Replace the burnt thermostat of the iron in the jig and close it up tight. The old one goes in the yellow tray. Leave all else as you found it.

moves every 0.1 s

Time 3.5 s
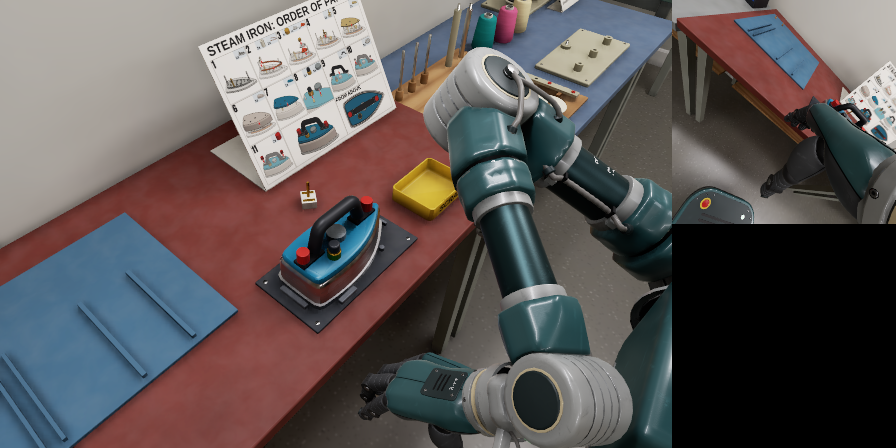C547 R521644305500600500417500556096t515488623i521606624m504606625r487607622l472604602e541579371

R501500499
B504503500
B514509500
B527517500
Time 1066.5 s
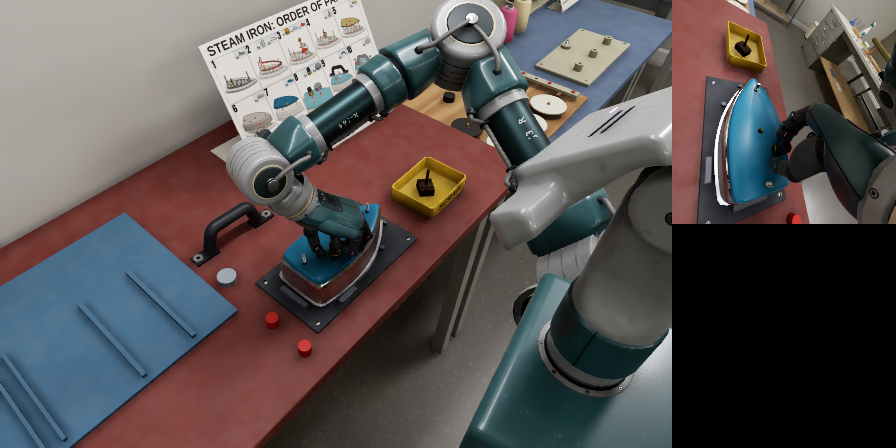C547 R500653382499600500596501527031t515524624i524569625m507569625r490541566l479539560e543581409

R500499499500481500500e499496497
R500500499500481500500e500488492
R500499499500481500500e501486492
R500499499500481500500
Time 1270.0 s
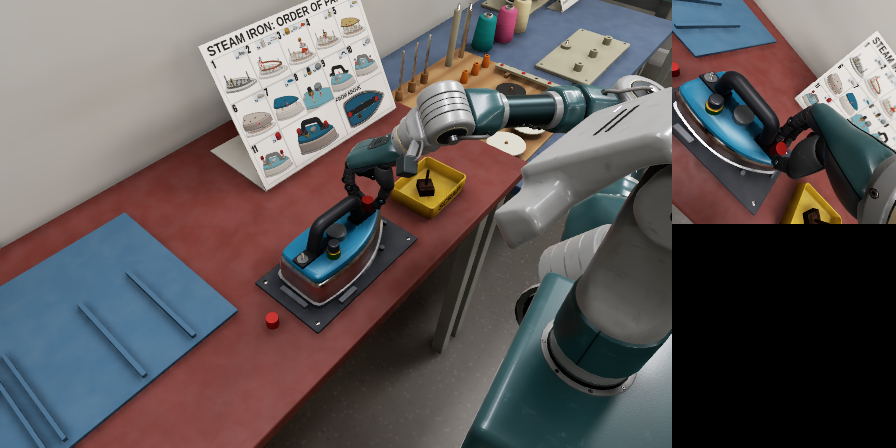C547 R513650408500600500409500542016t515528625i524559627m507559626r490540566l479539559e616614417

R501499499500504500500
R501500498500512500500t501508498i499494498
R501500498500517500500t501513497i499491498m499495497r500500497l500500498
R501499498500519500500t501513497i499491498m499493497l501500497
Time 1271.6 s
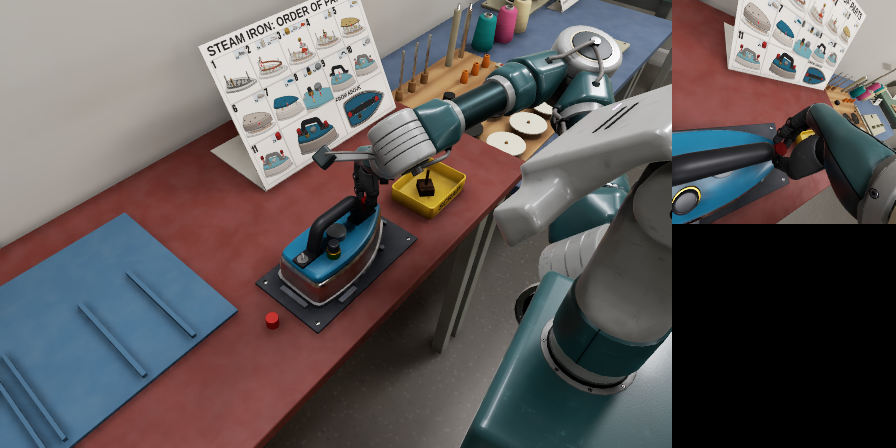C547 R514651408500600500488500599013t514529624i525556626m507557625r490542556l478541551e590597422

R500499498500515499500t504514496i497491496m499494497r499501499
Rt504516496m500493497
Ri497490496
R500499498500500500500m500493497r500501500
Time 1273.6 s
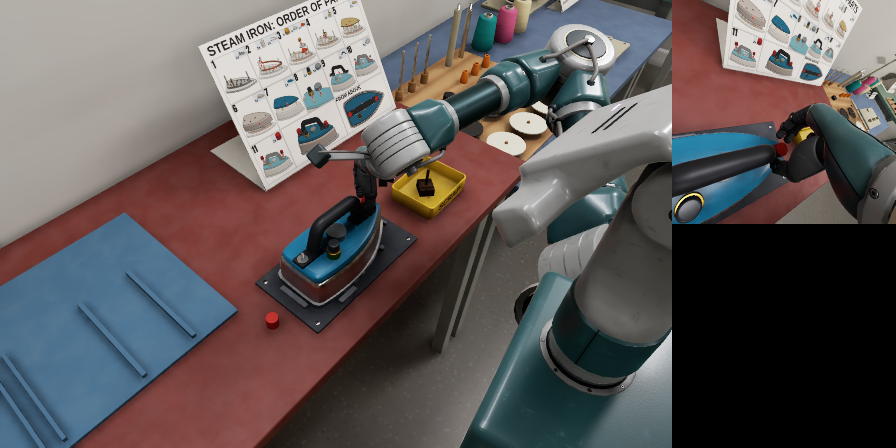C547 R514651408500600499487501599031t515522625i524568626m507568625r490541564l479540559e590597423

R500500498501481500500t500502500e523509497
R500500498501481500500t500503500
R500499498500481500500t500503500
R500499499500481500500
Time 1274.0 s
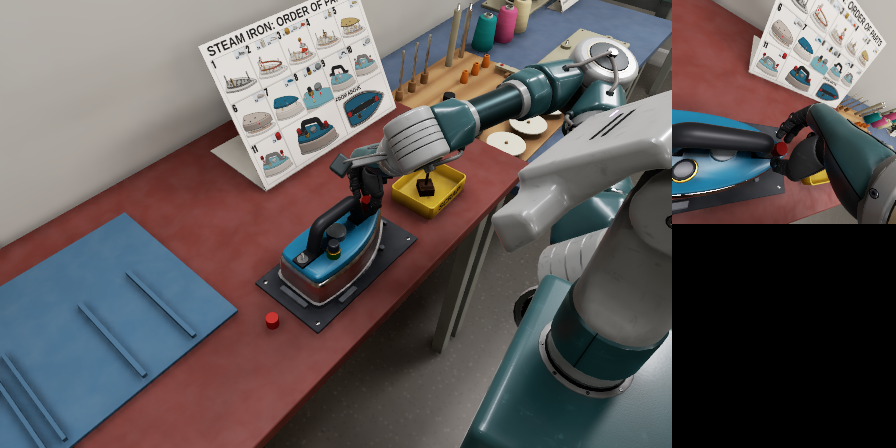C547 R514651408500600500459500591028t515525625i524568626m507568625r490541566l479540559e599602421

R500500499500481500500
R500500498500481501500
R500499498500481501500
R500499498500481500500
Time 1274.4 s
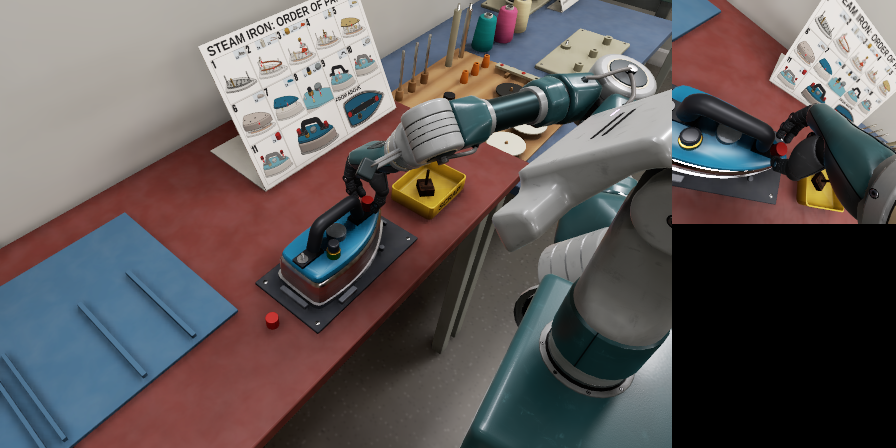C547 R513651408500600500434500575027t515526625i524568626m507568625r490541566l479540559e607608420

R500500498500481500500
R500500499500482500500
R500500499500482500500
R500500498500481501500
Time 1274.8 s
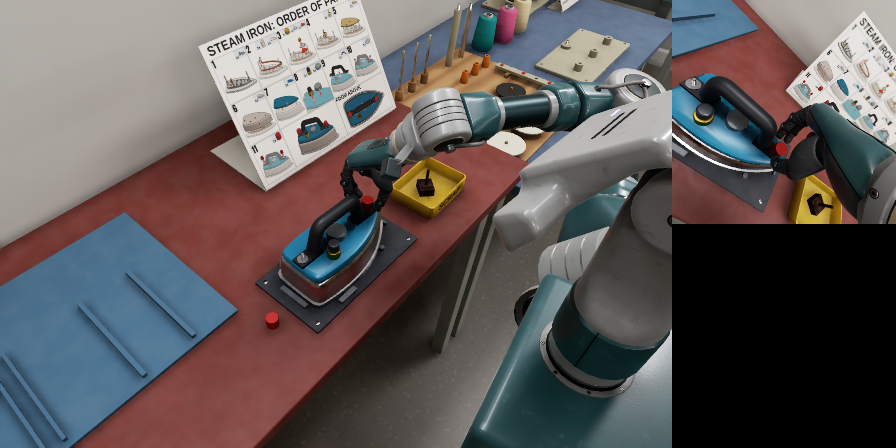C547 R513651408501600500416500554027t515526625i524568626m507568625r490541566l479540559e613612418

R501499498500485501500
R501499499500493500500
hold
hold
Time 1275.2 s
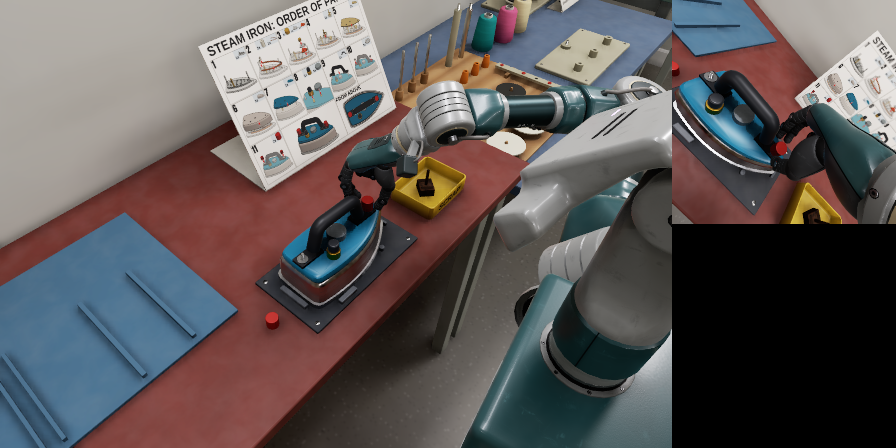C547 R513651408500600500409500542027t515526625i524568626m507568625r490541566l479540559e616614417

hold
Rt500505500i500495500m500495500
hold
Rt500505500i500494500m500495500
Rt499500500i500494500m500495500
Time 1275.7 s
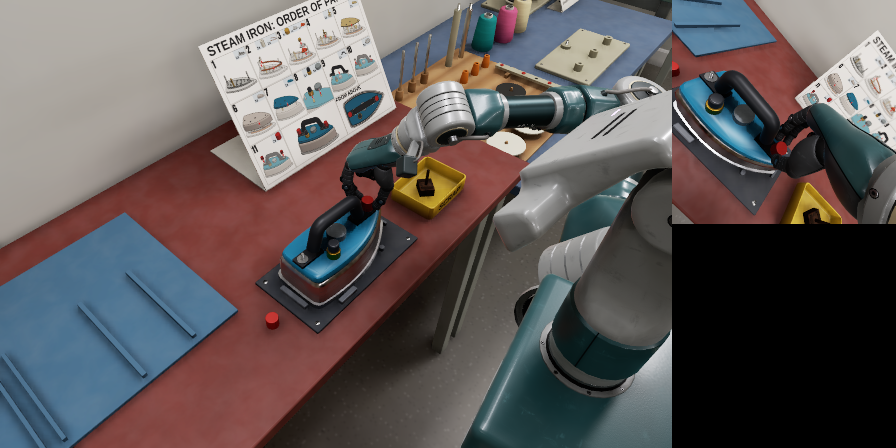C547 R514651408500600500409500542019t515529625i524563626m507563625r490541566l479540559e616614417

Rt500499500i500494500m500495500
Ri500494500m500495500
Ri500499500m500497500
Rt500509498i499497499m500498499
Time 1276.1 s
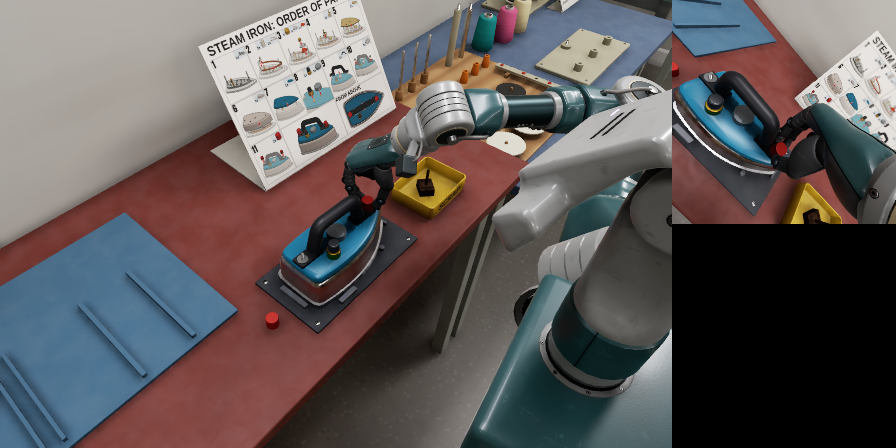C547 R513651408500600500409500542016t515528625i524558626m507559626r490541566l479540559e616614417

Rt501515496i499495497m499496497r500500497l500500498
Rt501519494i499492496m499494496
R500500499500504500500t501517495m499493497r500500497l501500497
R500499499500512500500i498492497r500500497
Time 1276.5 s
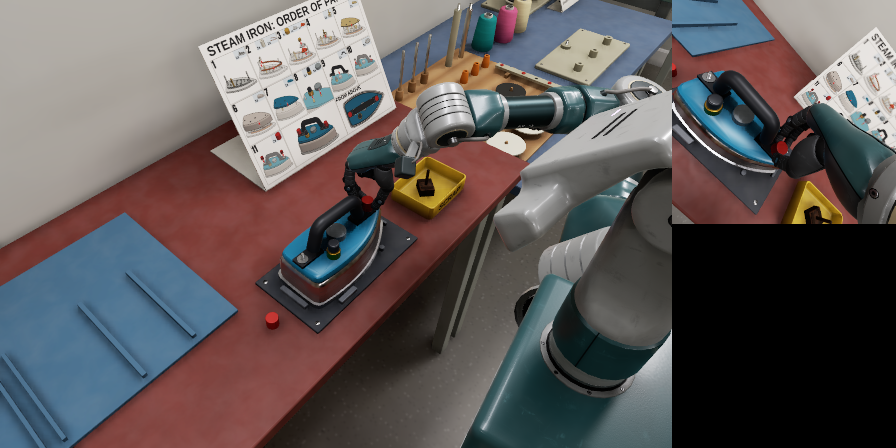C547 R514651408500600500412500547012t515531624i524557625m506558625r490540562l479540557e615614417

R500499499500517500500l501501498
R500499500500519500500r500500497l500500498e491489503
R500499500501519500500
R500499500501519500500r500501497l500500498
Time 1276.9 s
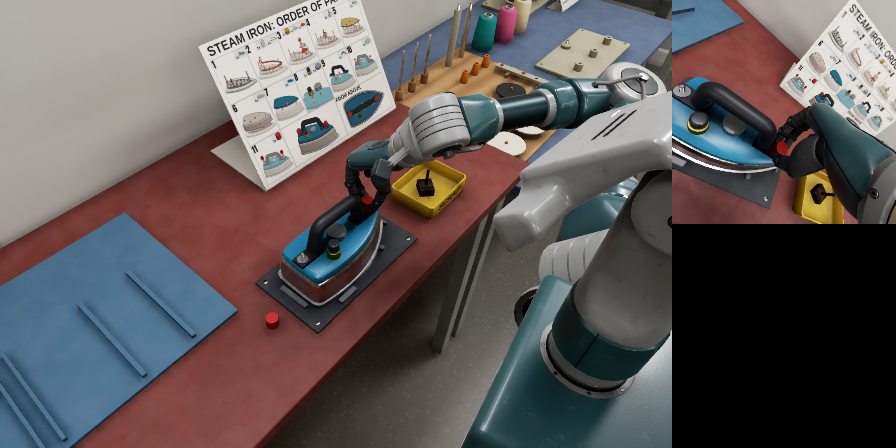C547 R514651408500600500428500569012t514531624i524557625m506557625r490540559l479540554e611610418

R500499500500519500500
R500499500500520500500t503516495r500501498l500501498
R500499499500520500500
R500499499500519500500
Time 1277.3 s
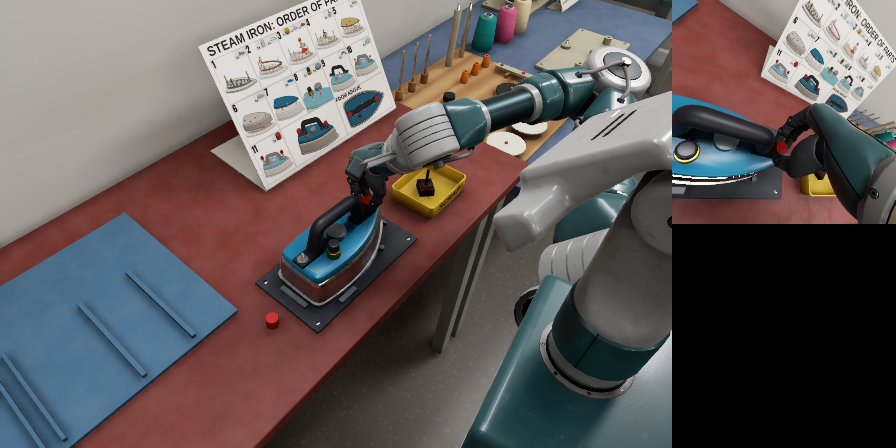C547 R514651408499600500451500587011t514531624i524557625m506557625r490541557l478541552e603604420

R501499499500519499500r499501499l500501499
R501499499501519499500
R500499499501519499500
R501499500500519500500
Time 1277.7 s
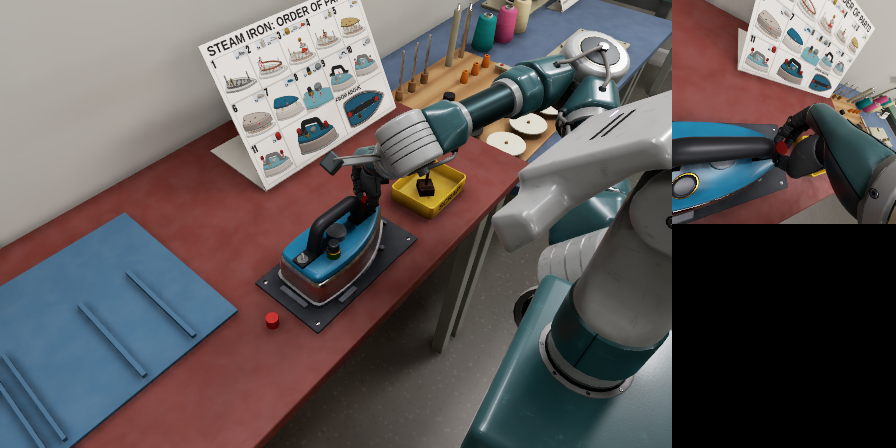C547 R514651408500600500478500597011t515531624i524557625m506557625r490542556l478542551e594599422

R501499500500519500500
R500499499500519500500
R500499499500515500500
hold
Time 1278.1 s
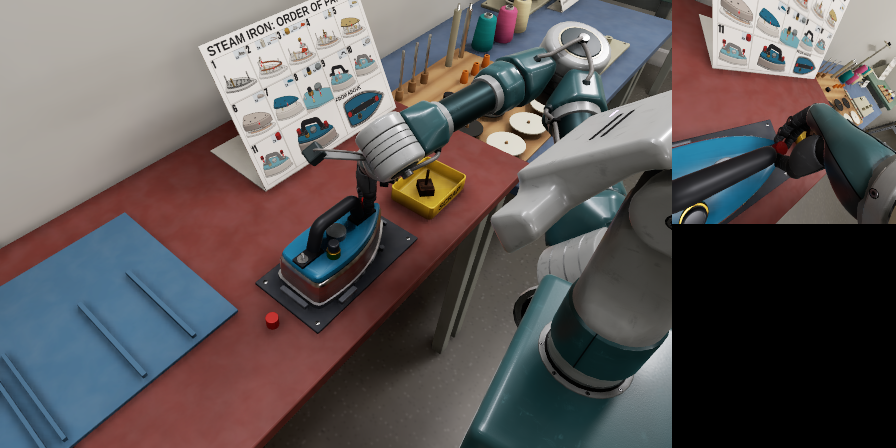C547 R514651408499600500501500600011t514531624i524557625m506557625r490542556l478542551e586596422

R500498500500502499500
hold
hold
R500499499
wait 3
R500499499500500500500
hold
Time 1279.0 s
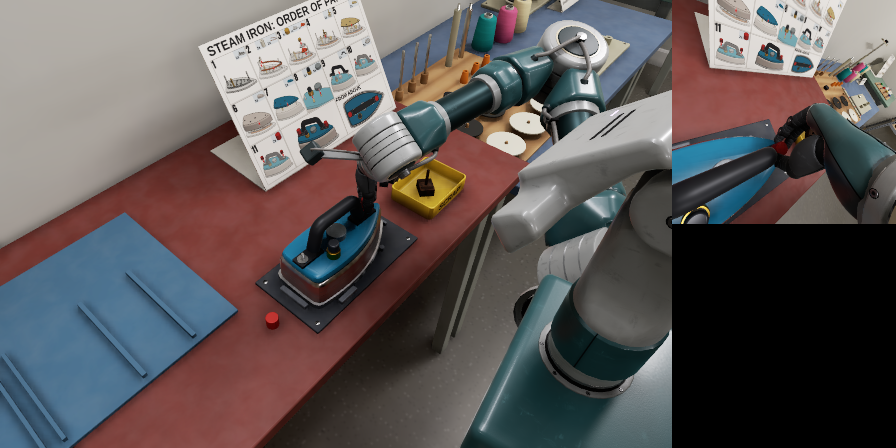C547 R514651408500600500503500600013t514529624i524557625m505558625r490542556l478542551e585595422

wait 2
Rt502512497i499494498m500497498
Rt500503499i500498499m500499499
Rt500499500i500501500m500501500
Rt500499500i500502500m500501500
Rt500499500i500502500m500502500
Rt500498500i500503500m500503500
R500500498t501495499i500508500m500508500r500499502l500499501
Rt501496500l501498503
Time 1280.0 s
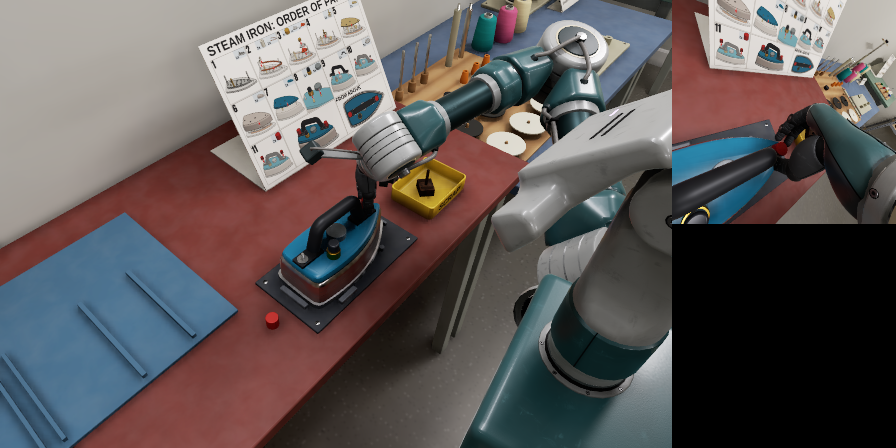C547 R514651408500600500502500600024t514525624i524564625m506564625r490542557l478541552e585595422

Rt501498500m501505500r500499506l501497504
Rm501502501r500499504l501499505
R501500498500498500500i500501500
R500499499500491500500r500500502l500500503
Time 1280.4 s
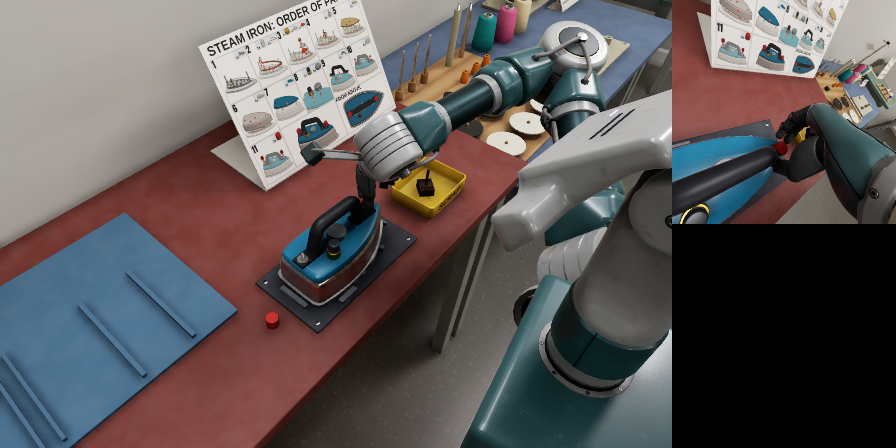C547 R514651408500600500499500600028t515524624i524567625m506567625r490540562l479539557e585595422

R500499499500484500500
R500499499500481501500t500501500r500500502l500500502
R501500499500481501500t500502500r500500502
R500500499500481500500r500500502
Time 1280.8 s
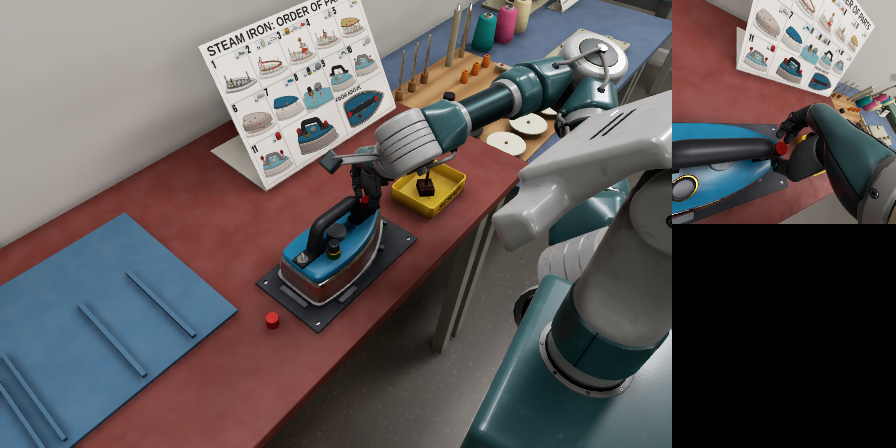C547 R514651408500600500472500596027t515525624i524567625m506567626r490540565l478539559e594600422

R500499499500481500500
R500499498500481500500
R500499498500481501500
R500500498500481501500
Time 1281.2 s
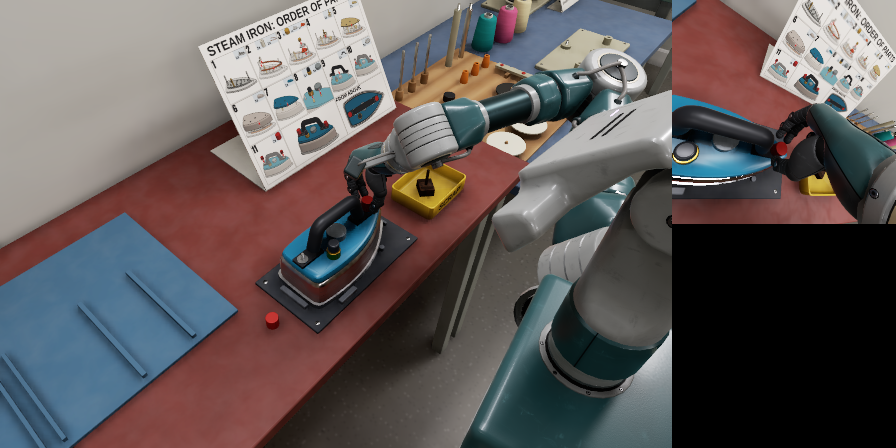C547 R514651408500600500446500584026t515526624i524567625m506567626r490540566l479539560e602605421

R500500499500481500500
R500499499500481500500
R499499499500481500500
R499500499500481501500
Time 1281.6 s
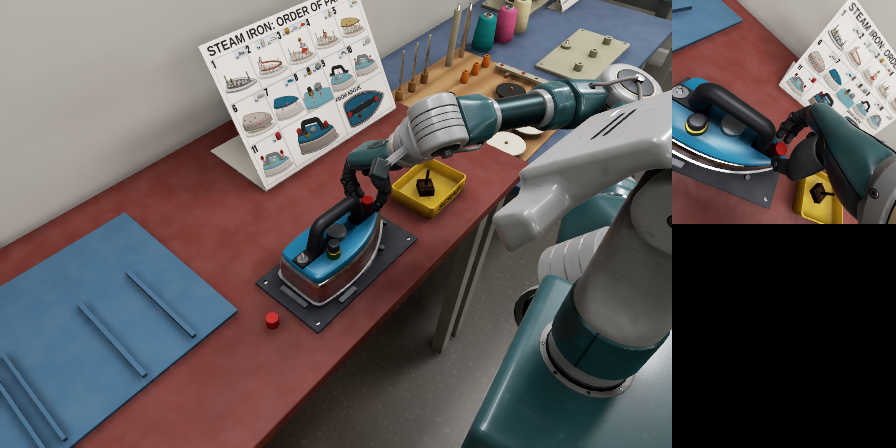C547 R513651408500600500424500565026t515526624i524567625m506567626r490540566l479539560e610610419

R500500499500481501500
R501500498500481500500
R500499498500483500500
R500499499500490500500
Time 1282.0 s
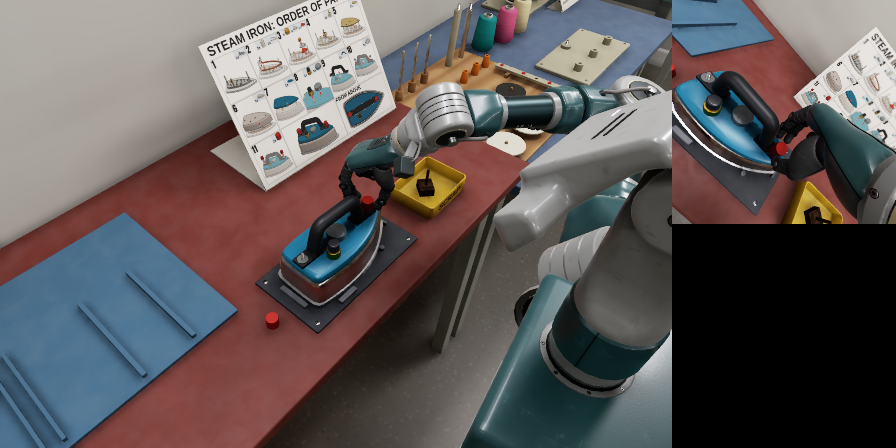C547 R513651408500600500410500543026t515526624i524567625m506567626r490540566l479539560e615614417

hold
hold
Rm500499499
Rt500504500i499496500m500494499
Rm500495500
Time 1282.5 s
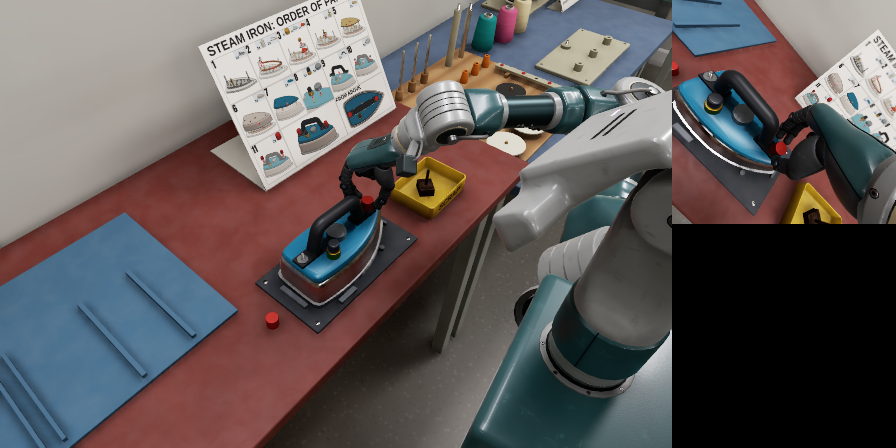C547 R513651408500600500409500542022t515527624i524565625m506564625r490540566l479539560e616615417

Rt500504500i500496500m500496500
Rt500499500i500496500m500496500
Ri500496500m500495500
Ri500496500
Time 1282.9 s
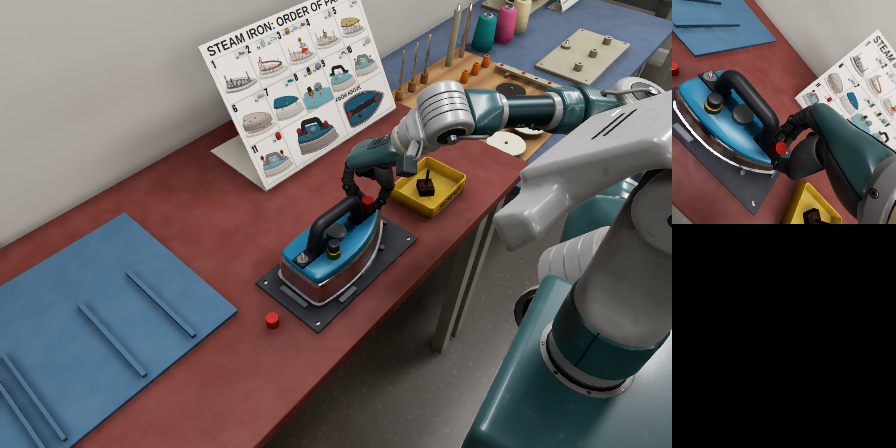C547 R513651408500600500409500542018t515527624i524560625m506558625r490540566l479539560e616615417

Ri500496500m500495500
Ri500496500m500495500
R500500498500505500500i500496500m499500500
R501500498500513500500t501506499i500499499m500498498
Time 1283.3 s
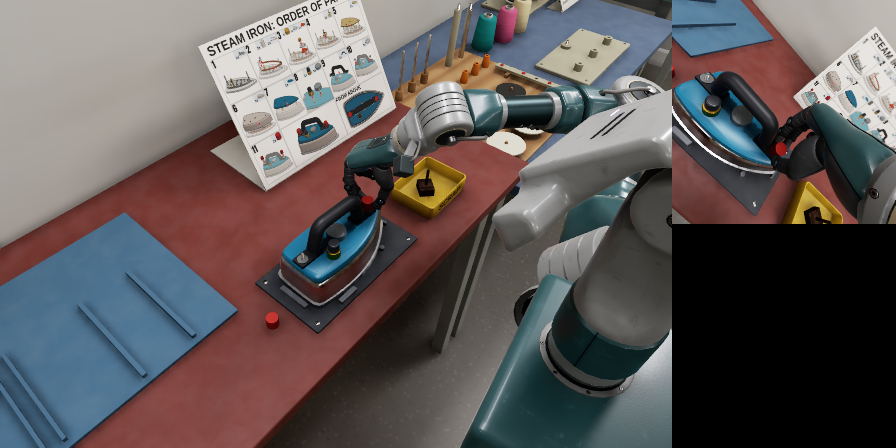C547 R513651408500600500412500547016t515526624i524557626m506557626r490540566l479539560e615614417

R501500498500518500500t501513497i499497498m500495497r500500498l500500498
R501500498500519500500t502517495i498494497m500492496r500500497l501500497
R500499498501519500500t502516496m499491496e489487504
R500499498501519500500i499493498r500500497l501501497
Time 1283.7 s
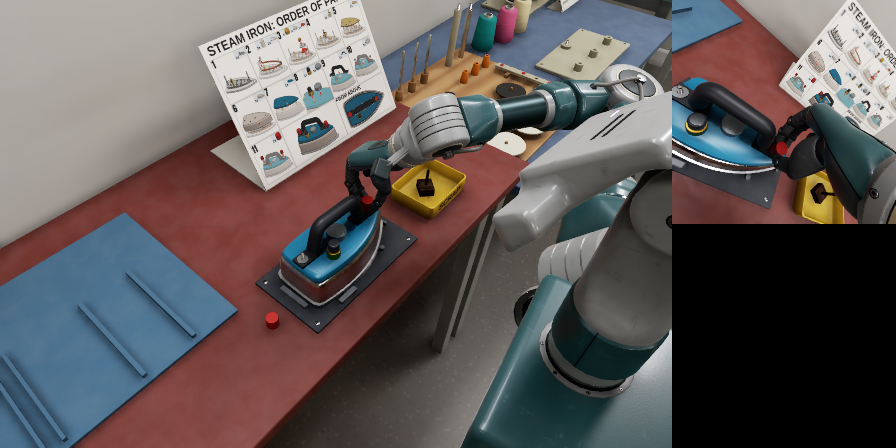C547 R514651408500600500429500570013t514529624i523558625m506557625r490540563l479539557e610611419

R500499498500519500500r500500497
R500499499500519500500l500500498
R500499499500519499500t503515496r500501497l500500498
R500499498500519499500
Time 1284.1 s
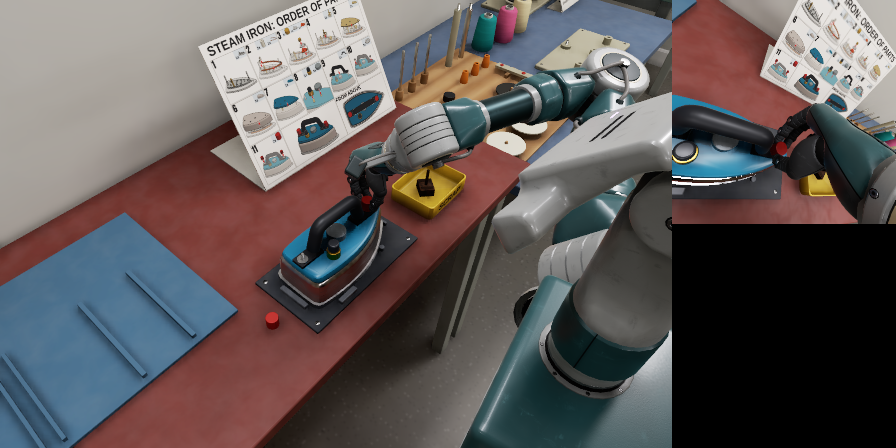C547 R514651408500600500452500588013t514529624i524557625m506557625r490541559l479540554e603605421

R500500498500519500500r500501497l500501498
R500500498500519500500
R500499498500519500500
R500500498500519499500t504515496r500501499l500501499
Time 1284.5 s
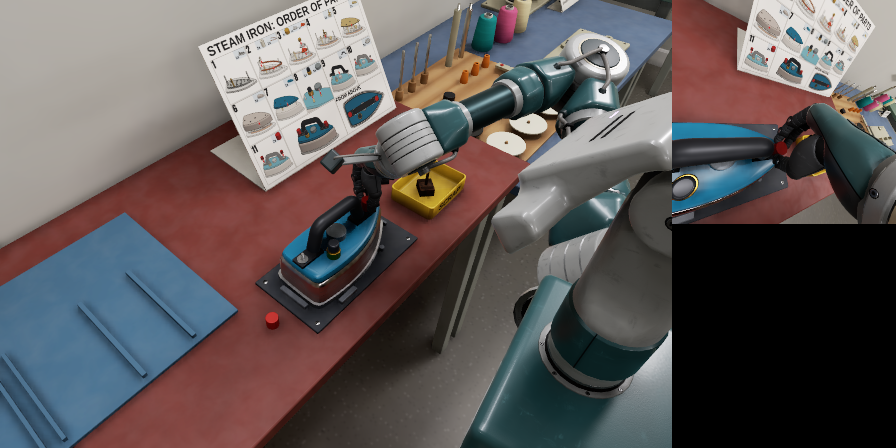C547 R514651408499600500478500598012t514530624i524557625m506557625r490542557l478541552e594600422

R500500499500519499500
R500500499500519500500
R499499499500514500500
hold
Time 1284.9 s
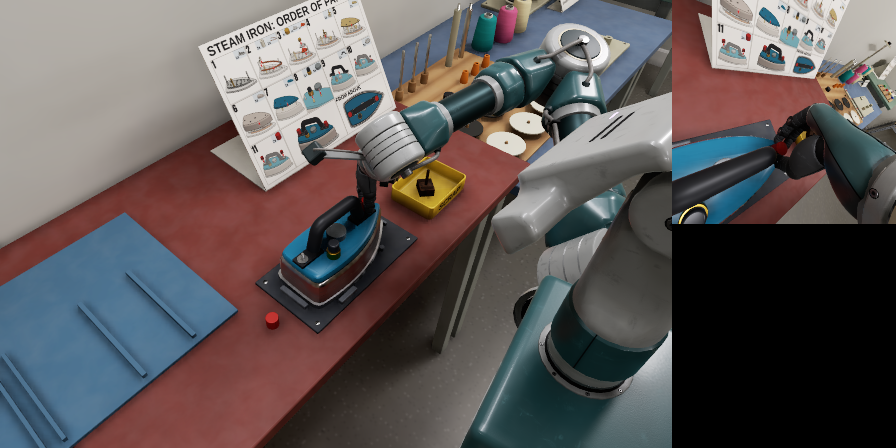C547 R514651408500600500501500600012t514530624i524557625m506557625r490542556l478542551e586596422

R499500499500502500500
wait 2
Rr500501499
Rt502507498i499497499m500496498
Rt500499500i500501500m500501500r500499500
Rr500499501
R500499498t501499500i500502500m500501500
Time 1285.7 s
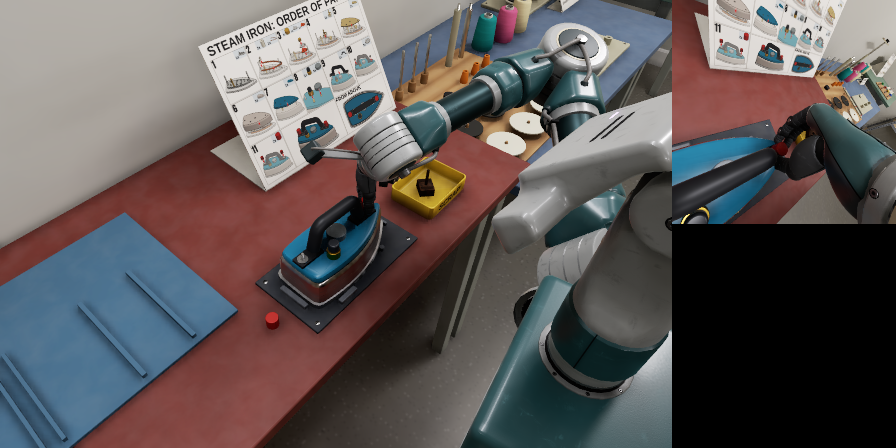C547 R514651408500600500502500600016t513527624i524558625m506559625r490542557l478542551e585596422

Rt501499500i500503500m500502500
Rt500497500i500504500m500503500
Rt501496500i500508500m500510499r500499503l500500502
Rt501497500r500499504l501498505
Rt501499500i500505500m500505500l500499503
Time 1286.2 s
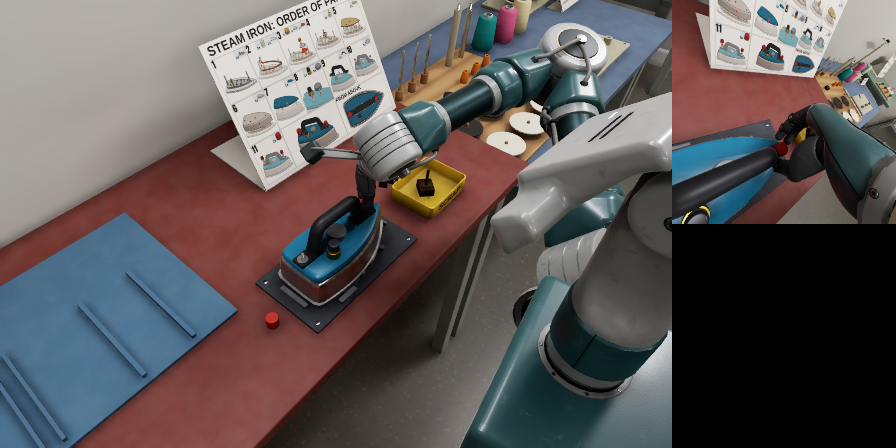C547 R514651408500600500502500600027t514524624i524565625m506567625r490541559l478541554e585596422

Rt501500500r500499506l501498503
R500500499500495500500l501498503
R500500499500487500500t502500500r500500504l500499504
R500499498500482500500l500500502e520506499
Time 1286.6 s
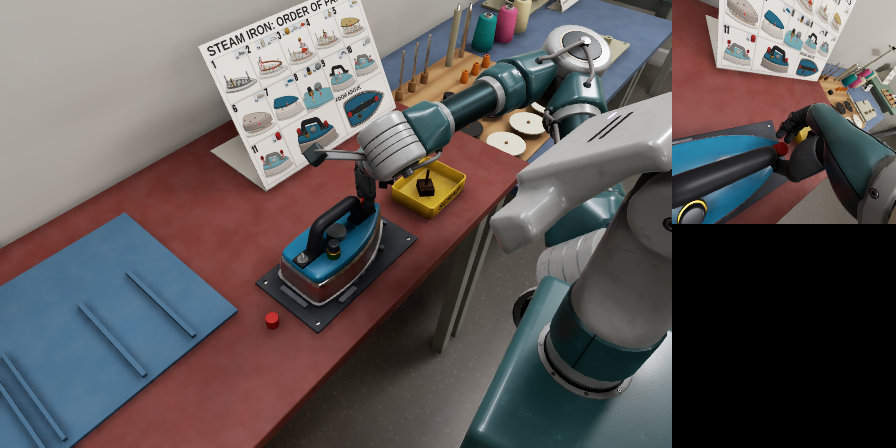C547 R514651408500600499493501600029t515524624i524567625m506568625r490540565l479539558e588598422

R501499498501481500500t500501500l500500501
R501499499501481500500t500502500l500500501
R500500499500481500500
R500500498500480500500t500501500
